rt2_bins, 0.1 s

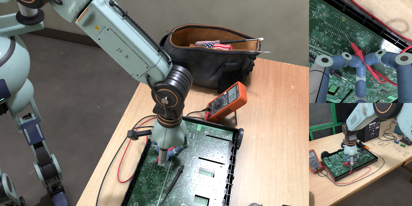R 491 398 32, 0 0 -100, -71 70 0, 2, tips 0 -6 134, 14 8 133, -5 3 135. Camera 906 121 720, -62 35 -70, 47 88 2

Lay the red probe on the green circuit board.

0 128 128 127 128 128 128 255 128 128 128 128 128 128 128 128 128
